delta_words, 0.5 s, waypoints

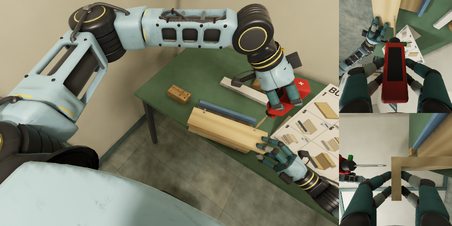R 318 498 197, -67 0 75, 0 100 0, 11, tips 18 -12 131, 19 15 131, -19 15 130, -19 -12 130. L 306 304 253, 70 70 -15, 22 -1 98, 34, tips 19 24 129, 19 -27 130, -19 -28 130, -19 23 130. Base. Head 27 56. Camera 668, 0 83 55, 100 0 0

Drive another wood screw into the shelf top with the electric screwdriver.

R right 1 down 1 away 1 cw 1 close 11t500534477i500452454m500452458r500544460 L right 2 down 10 tipaway 0 close 15t500463480i500552464m500552464r500450463 B500500500
